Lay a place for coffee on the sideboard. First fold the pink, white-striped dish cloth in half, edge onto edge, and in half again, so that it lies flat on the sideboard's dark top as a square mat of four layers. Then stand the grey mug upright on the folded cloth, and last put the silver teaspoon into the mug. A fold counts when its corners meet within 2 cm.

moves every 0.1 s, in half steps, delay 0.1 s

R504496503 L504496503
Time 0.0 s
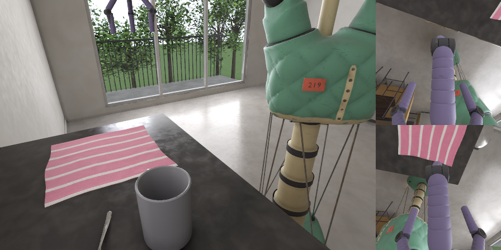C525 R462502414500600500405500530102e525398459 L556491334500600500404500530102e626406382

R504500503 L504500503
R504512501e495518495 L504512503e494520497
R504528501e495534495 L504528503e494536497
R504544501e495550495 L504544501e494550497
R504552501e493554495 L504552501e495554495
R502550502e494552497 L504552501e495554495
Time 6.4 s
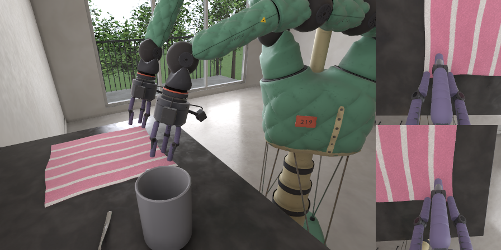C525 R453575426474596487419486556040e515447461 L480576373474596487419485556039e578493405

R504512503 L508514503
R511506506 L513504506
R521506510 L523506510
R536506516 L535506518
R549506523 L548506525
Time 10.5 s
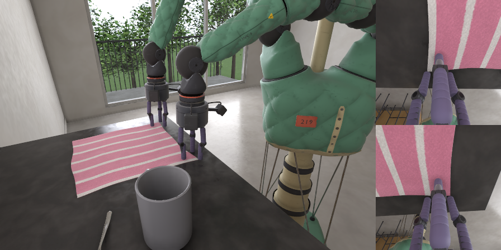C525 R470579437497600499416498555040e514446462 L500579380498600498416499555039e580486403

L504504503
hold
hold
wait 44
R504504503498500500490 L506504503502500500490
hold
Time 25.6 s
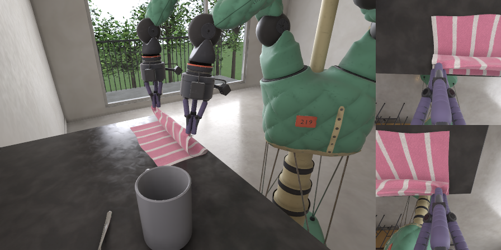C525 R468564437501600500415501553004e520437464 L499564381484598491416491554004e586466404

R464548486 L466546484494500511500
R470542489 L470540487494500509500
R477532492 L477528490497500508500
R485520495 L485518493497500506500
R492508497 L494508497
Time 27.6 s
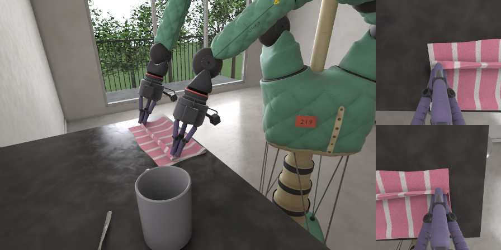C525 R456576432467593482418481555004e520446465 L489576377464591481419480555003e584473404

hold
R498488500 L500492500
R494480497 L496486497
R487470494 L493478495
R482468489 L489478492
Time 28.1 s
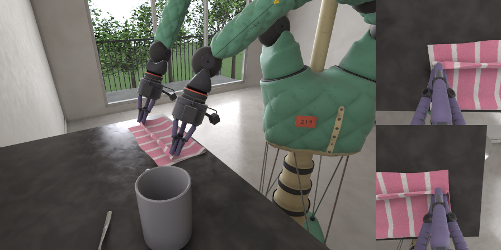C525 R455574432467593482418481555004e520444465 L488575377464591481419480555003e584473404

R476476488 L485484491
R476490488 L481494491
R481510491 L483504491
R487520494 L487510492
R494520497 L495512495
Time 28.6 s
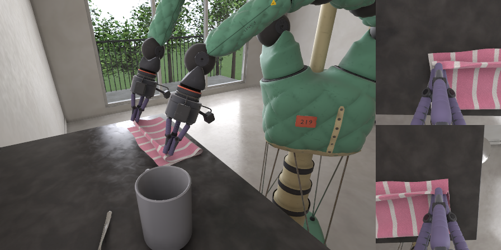C525 R450573429467593483418481555004e516445463 L484574374464591481419480555003e582478404

R500516502 L498510498
R502508502
L502500500
hold
hold
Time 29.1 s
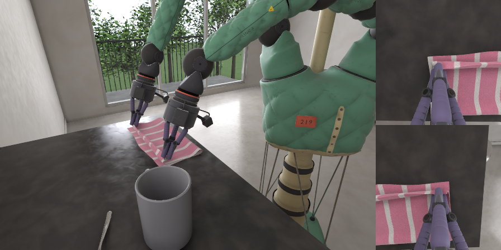C525 R449576429467593482418481555004e515447463 L483576374464591481419480555003e582480404

hold
R506488503500500498500 L510488504500500498500
R511478506503500496500 L515478507503500496500
R518462511503500492500 L524460512503500492500
R528448515506500489500 L533446518506500489500
R537434521509500485500 L543436522509500483500
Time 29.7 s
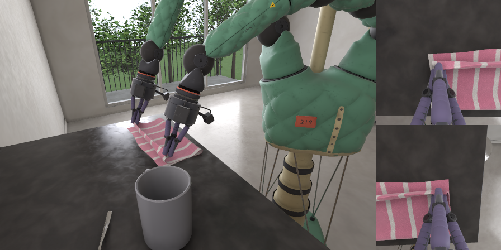C525 R451572430469594484418483554004e517443464 L486573375466593483419481555003e583475404

R547428524509500483500 L550430527509498481500
R556426530509500483500 L558428530510500479500
R563430533509500481500 L561428533510500479500
R570436539509500481500 L567434534512500480500
R576442540509500481500 L571442537512500480500
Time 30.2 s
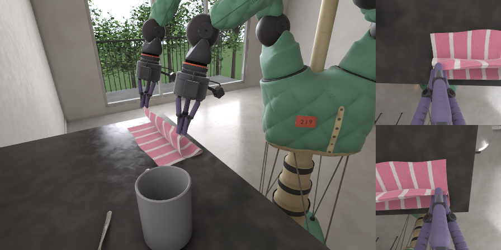C525 R462558435481598490416489554004e527431468 L496558381479597489417488554003e588461405

R578452542509500483500 L573452537509500481500
R576460542509500485500 L569460536509500483500
R563472535508500489500 L556470530506500487500
R545480524505500493500 L541480521504500490500
R526488513 L524488512
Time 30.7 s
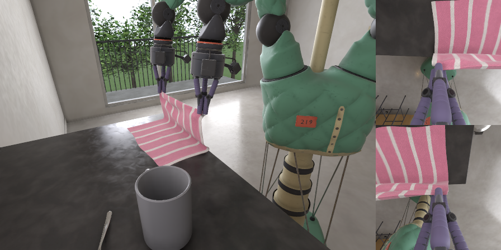C525 R477549443491600495415495553004e537424472 L510549388490599495416494553003e594451407

R511492506
R506496503500500498500
hold
hold
hold
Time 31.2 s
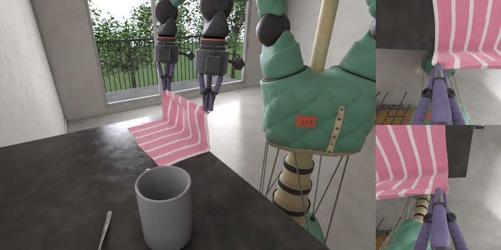C525 R479549444493600496415496553004e538424472 L512549389492600496415496553003e595451407

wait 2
R492504497499500504500 L496506497500500502500
R483514493497500508500 L487516492497500506500
R468528484494500511500 L474532485494500511500
R455540478491500515500 L463542479491500517500
R448548473491500517500 L459552477488500520500
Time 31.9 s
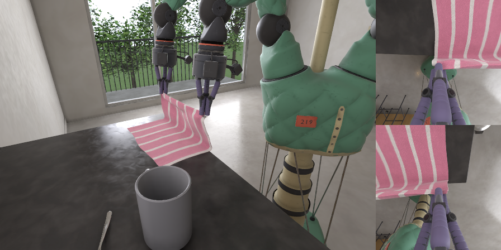C525 R475552442489599494416494553004e536425471 L508552387488599494416493553003e594453407

R446550472491500519500 L457556476488500520500
R448550473490500521500 L459558479488500520500
R450548475490500521500 L459556479488500520500
R452546475491500519500 L459550479490500521500
R452540475491500519500 L463546479491500519500
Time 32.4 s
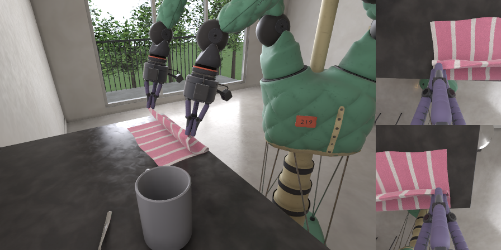C525 R462565435475596487417486554004e524435467 L498566382473595486417485554003e588463405

R455536476491502515500 L465538480491500517500
R459532479494502513500 L469532482491500515500
R470530487496500510500 L474526485
R479528492497500508500 L483522491
R488524498 L491516494497500504500
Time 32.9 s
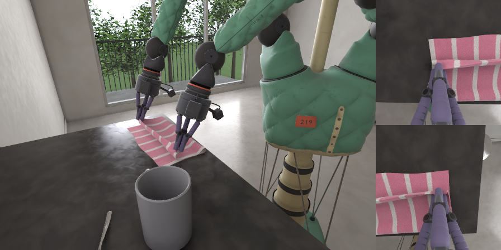C525 R454573431468593483418482554004e519443464 L491574378465592482419480555003e586470404

R496518499 L496510497
hold
hold
R502496502
L502496500
hold
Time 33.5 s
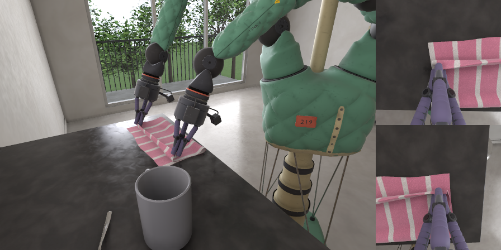C525 R453576430467593482418481555004e517446464 L490576377464591481419479555003e585473404

hold
R502496502500500500510 L504496501500500500510
hold
hold
hold
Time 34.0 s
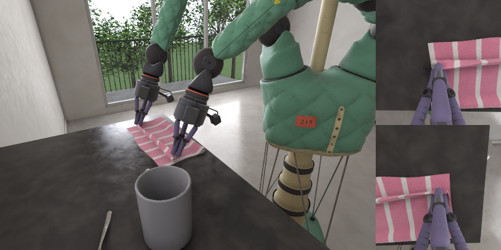C525 R453576430467593482418482555005e517446464 L490576377464591481419479555006e585473404

hold
hold
L504496503
R506498503 L506496503
R508498503500500500504 L507498505500500500504
R508500503 L509500506
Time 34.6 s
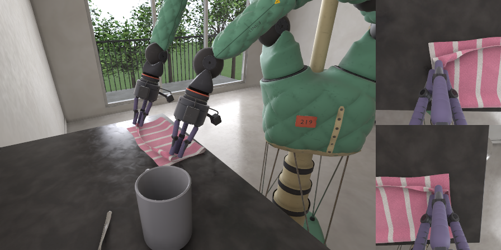C525 R453576431467593482418481555014e517446464 L490576377464591481419479555014e585473404

R508500503500500500506 L511500506500500500506e496496497
R508502503 L511500506
L509502506
R504498501 L504500503
R498496498 L496496497
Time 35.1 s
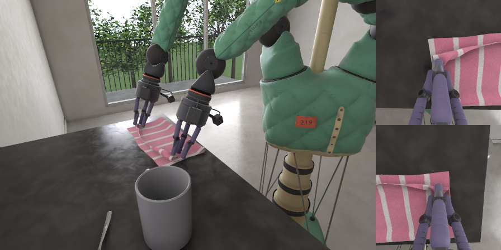C525 R454577431467593482418482555020e517447464 L491577378464591481419480555020e585471403

R491498492 L486496489
R484498489 L476496484
R478498486 L469498480
R476496484 L467496480
R476496484 L467496480
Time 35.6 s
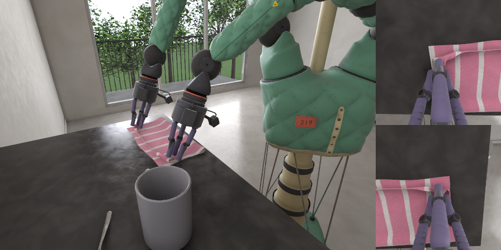C525 R450577429467593482418482555020e514448463 L487577375464591481419480555020e582477403

R476494484 L467494480
R478490486 L467490480
R478484486e481502491 L469484480
R482470489e485490493 L476470484
R490458490500498500504 L488456488
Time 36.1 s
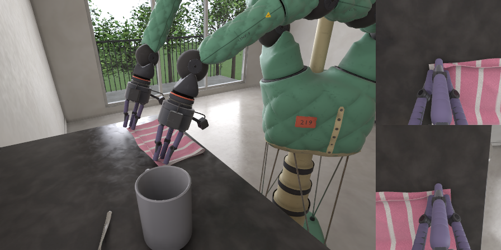C525 R445576426467593482418482555020e512449461 L479576371464592481419480555020e580486403

R501452492502494500500 L508442491500500498500
R513452494505488497512 L532434493501502494500
R526464492509478493500 L563432491504504490500
R535478488512468490521 L586434486506506487500
R541490485514462488500 L602438485507508483500
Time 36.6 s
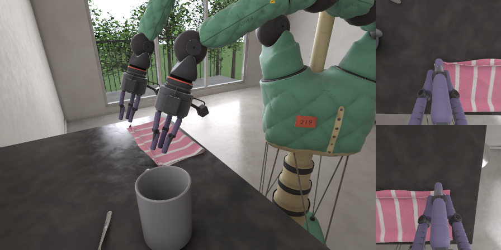C525 R445568424470594482415482549031e513442461 L482565369467593482419481556020e582479402

R544494483514460488509 L608438484510510479500
R545496486516460489500 L612440485510510479500
R545496486516460489511 L615438483510510479500
R545496486516458489500 L614438485508508479500
R545496488514458488510 L615438483508508477500
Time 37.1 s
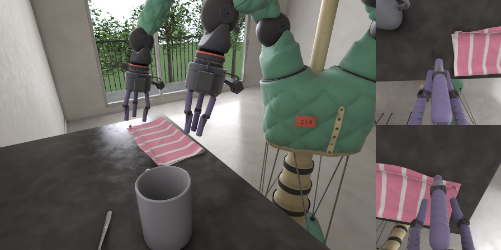C525 R455567420484598487402486516060e514441458 L506551364479597490421489561020e597455395

R545496488514458488500 L612440485510508477500
R543496487515460486510 L610440485510510479500
R541494487514462488500 L608442484510508479500
R539494486514464488504 L600444485507508481500
R532496491512472492500 L581456488507506485500
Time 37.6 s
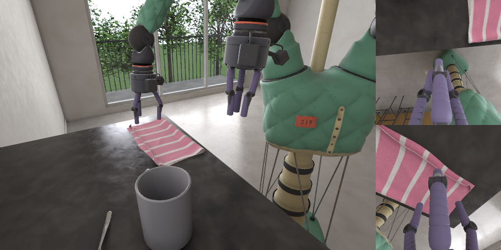C525 R463567417495600494401494488077e514441456 L527540361492600497424496565020e608445392

R523498494507480493500 L558468494504506489500
R513496498505488497500 L533482498
R506496499
hold
hold
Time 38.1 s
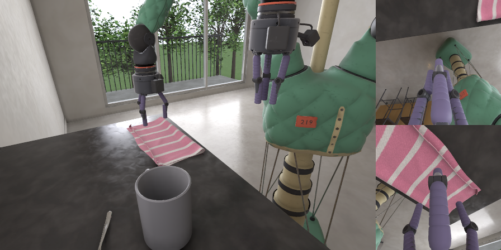C525 R467567415500600500404500473080e513441453 L539534359499600500426500567020e614440391

R499496504500498500496 L489506506500498502500
R494498509500494498486 L472518511497498508500
R489500516501490496500 L441538522496496513500
R484504524503484492478 L418552528493494517500
R481506527503480492500 L402562536492492521500
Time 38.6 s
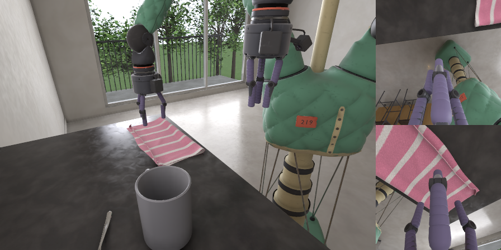C525 R466567417502600500405502469060e512442454 L532538361495600498425497566020e609444393

R477506526506478491490 L396566537490492523500
R477504526505478493500 L394568536490492525500
R479502527505480493486 L394568536490492525500
R479504529503480492500 L392566536490492525500
R479504529504480490487 L394568538490492525500
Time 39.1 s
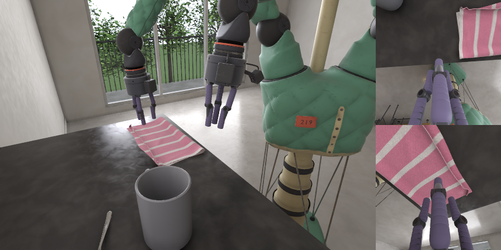C525 R460569423508600505412509454035e508446454 L509553368480598491422490562020e596456397

R479504529504478490500 L394568538490494525500
R479506527505480493493 L396566537492494525500
R482510523505482493500 L409562531492494523500
R485516518503486494500 L429556522493494519500
R488524510 L455550512
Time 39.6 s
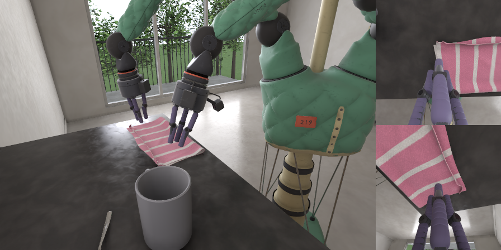C525 R455571428513599509420516442021e503451454 L487568376465592483421481559020e584473404

R493530505500496500500 L477542504
R498528502 L490530500
R498520502 L496520497
R494510499 L494510497
R490502498 L489500492
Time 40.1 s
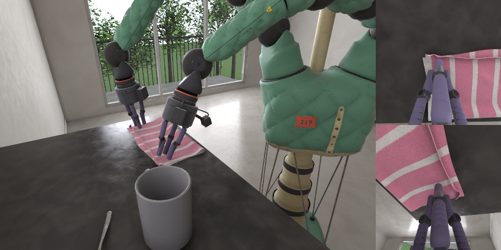C525 R454577429514599510422517440021e501455453 L482576376462591482421479558020e581480405

R484496497 L484498487
R480496497 L478496484
R478498496 L479498482
R479498494 L478498484
R480500497 L482500485
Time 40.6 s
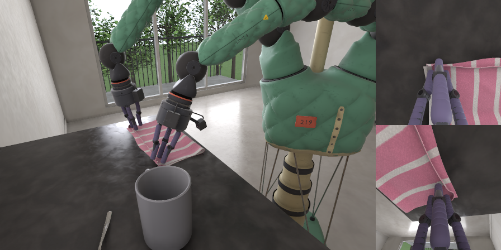C525 R449578428514599510422517440021e499459452 L477577373462591481421479558020e579489405

R486502498 L488502490
R492502499 L493502493
R496502499 L498502498
hold
hold
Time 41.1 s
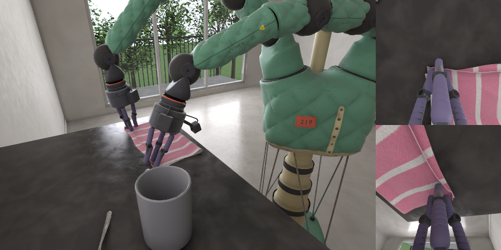C525 R446578427514599510422517440021e498461451 L474578371462591481422479558020e578495405

hold
L504500501
R504496501 L504496501
R504488501 L504488501
R506478503 L508478503
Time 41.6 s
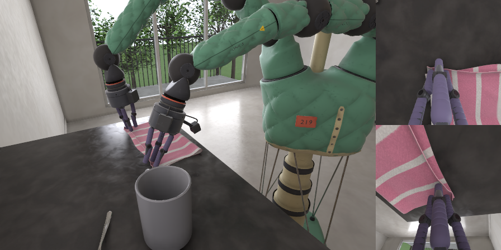C525 R446578427514599510422517440021e498460451 L474578370462591482421479558020e578495405

R508466503 L509464506
R513454504 L516452511
R517448505 L520448514
R517454505 L520454514
R515464505 L516464511
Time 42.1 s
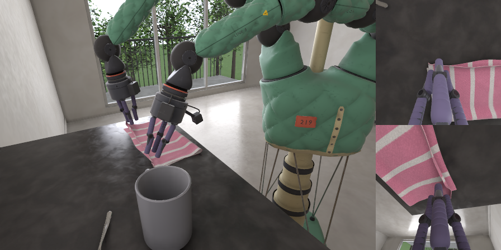C525 R448570428513599510422517440021e501454453 L476569372462590481422479558020e580484405

R510478502 L511478508
hold
hold
hold
hold
R499508504500506500500 L518490499502500498500
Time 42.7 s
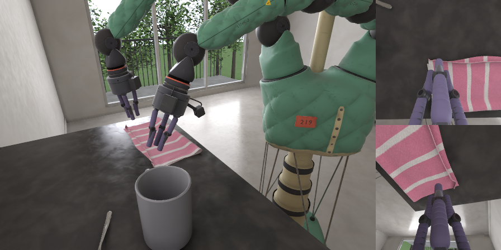C525 R449568428514599510422517440021e502452453 L477567373462591481421479558020e580481405

R495520507500512500500 L533480496503500496500
R490534508500518500500 L559466488506500491500
R488536508500520500500 L580454483506498487500
R487530504 L599446481509498483500
R488520500 L609440478510498479500
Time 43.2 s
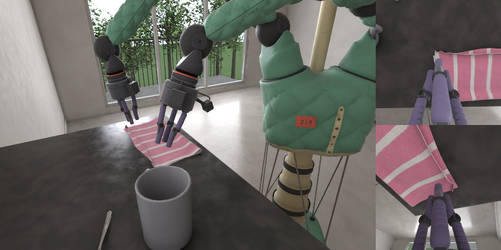C525 R447574429515598509416517448021e499458453 L487562370467593484420482557020e587468401

R489514496 L614438477510498477500
R489512496 L616436478510498477500
R490512496 L616436478512498478500
R492510497 L616436478512498480500
R496508499 L616436476512498478500
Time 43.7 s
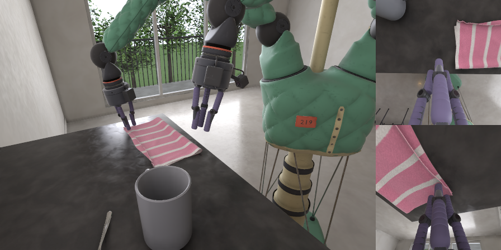C525 R444577428515598508416517449021e497462452 L508550366480597490418489555020e597455397

R500504500 L616438478510498477500
L609440478510498479500
L601444481509498481500
L580454483509498483500
R502500500 L559468490506500487500
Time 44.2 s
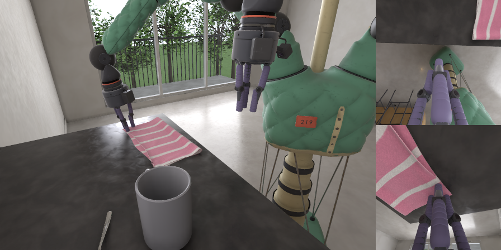C525 R443578428515599508416517449021e496463451 L534536360495600498416497553020e613441392

R502496500 L533482496
R502488500 L516490499
R507476493
R515462482
R527454462
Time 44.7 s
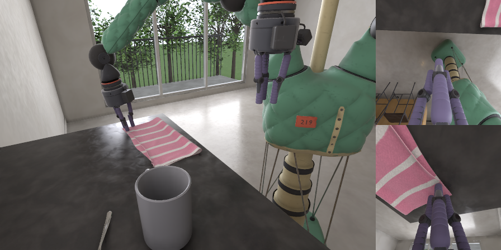C525 R443577427515599508416517449021e497462451 L539534359500600500416500554020e615440392

R538452444500502500500
R548460425
R550470413500502502503
R551484403500502502503
R553494395497502504500
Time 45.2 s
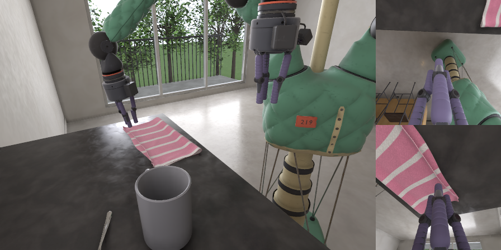C525 R452569412514599508415517450021e502455445 L539534359500600500416500554020e615440392

R551498391497504504500
R554500390497504504505
R554502390497504504500
R554502390495504503500
R551500393495504505500
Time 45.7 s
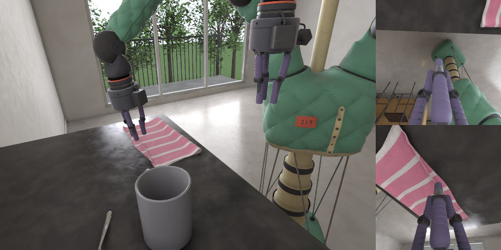C525 R461569391512599507413514452026e505456435 L539534359500600500416500554020e615440392

R548500399
R540498420497502504500
R530500442498502502503
R518498469
hold
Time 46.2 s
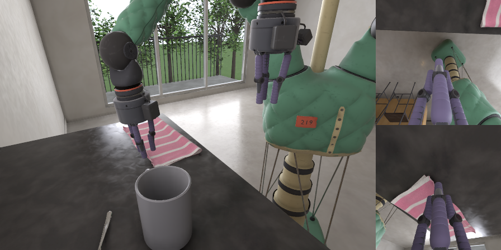C525 R470570370510599505412511454026e509459425 L539534359500600500416500554020e615440392

hold
hold
hold
hold
R502508502
R502520502
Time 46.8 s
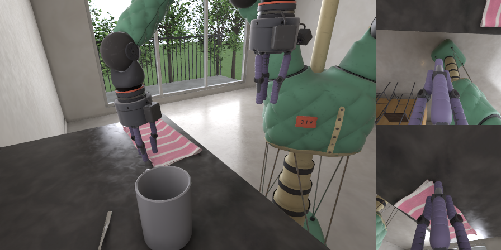C525 R471571368510599504412511454029e509460424 L539534359500600500416500554020e615440392

R502534502
R502538500
R502532500
R504522501500500502492
R506508503
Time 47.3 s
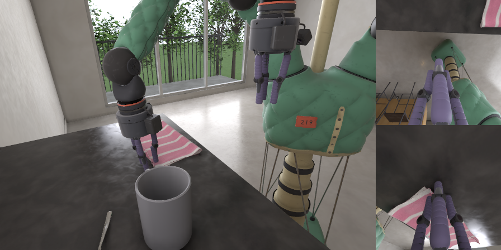C525 R471578368510599505412511454029e507465422 L539534359500600500416500554020e615440392

R511500506500500502483
R515496509500500500500
R515496509500500500474
R513496506
R511498506
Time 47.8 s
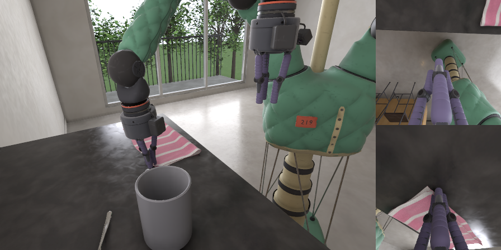C525 R473579369509599505412510454004e508464423 L539534359500600500416500554020e615440392

hold
hold
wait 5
R506488503501500496500
R508478503503500492500
R510466504506500489500
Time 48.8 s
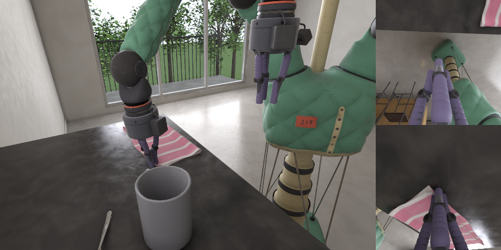C525 R474578370510599505412511454003e508463423 L539534359500600500416500554020e615440392

R513458506509500483500
R521454510512500478500
R524456512513500474500
R522472512512500476500
R515490509512500478500
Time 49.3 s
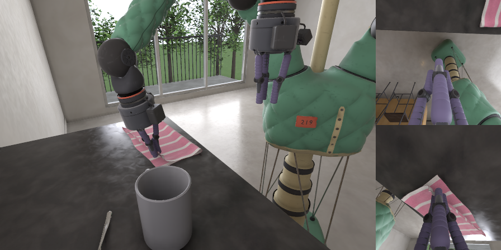C525 R477570371524596512415527455003e508463422 L539534359500600500416500554020e615440392

R507514505511500482500
R498528500509500483500
R492534497506500487500
R492534497506500491500
R494524497503500494500
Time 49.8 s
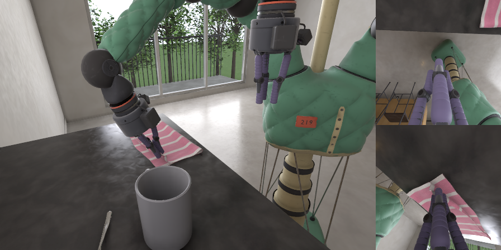C525 R477574372536591518419540458003e505473418 L539534359500600500416500554020e615440392

R498516498503500496500
R500506500
hold
hold
hold
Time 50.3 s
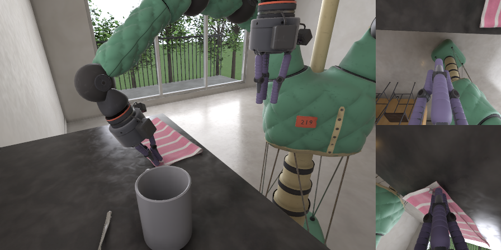C525 R476578371539590520420544458003e504479416 L539534359500600500416500554020e615440392

hold
hold
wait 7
R502496500500500500510
R502496500500500500507
hold
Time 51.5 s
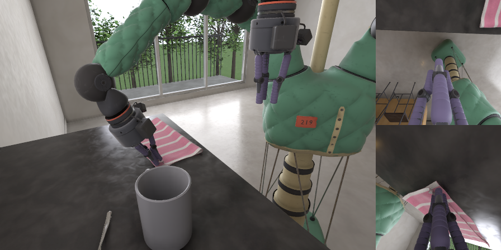C525 R476578371539590520420544458003e504479416 L539534359500600500416500554020e615440392

R502496502
R502496502500500500511
hold
R502496500
R502496500
